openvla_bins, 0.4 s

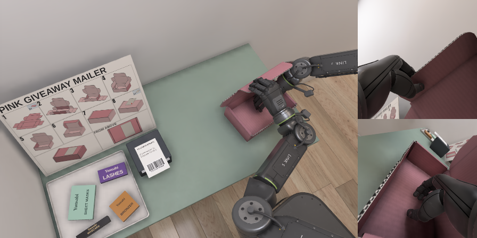R 329 -45 1054, 0 46 89, -91 36 -18, 30, tips 12 19 105, 18 61 106, 3 61 106, -10 61 102, -23 62 92. L 248 -111 868, -48 -49 73, 25 71 65, 0, tips 13 -33 103, 16 -43 105, 4 -44 104, -12 -43 104, -24 -45 93. Base. Camera 1738, 0 -41 -91

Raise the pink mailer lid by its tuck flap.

128 128 128 128 128 128 92 127 128 128 128 128 128 128 127 127 128 128 128 128 128 128 124 126 135 146 117 134 0 130 126 127 128 128 128 128 127 128 127 126 129 124 124 129 128 128 128
